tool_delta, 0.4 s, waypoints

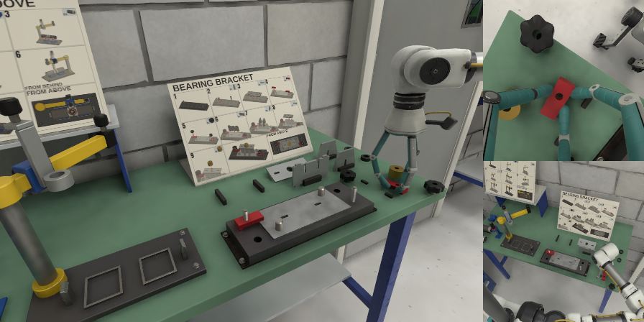R 370 389 578, 4 100 -6, -88 0 -48, 24, tips 0 -22 201, 13 9 199, -14 9 199. Base. Camera 1225, -3 46 89, 100 6 0

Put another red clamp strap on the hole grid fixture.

R504527446499497450485t500518495i498489498m503489497 B500500500
